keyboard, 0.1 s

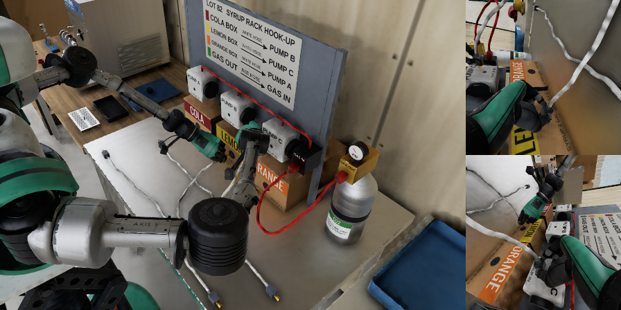R 72 704 802, 52 76 40, -61 0 79, 7, tips 15 31 124, 16 61 125, 7 45 63, -10 43 56, -22 42 51. L -51 880 959, 49 77 40, -63 0 77, 7, tips 15 -31 124, 15 -61 125, 7 -45 63, -10 -43 56, -22 -42 50. Base. Camera 944, -1 67 74, 100 1 0

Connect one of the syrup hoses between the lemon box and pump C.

R> d2 f1 w1 x7 L> d2 f2 w1 x7
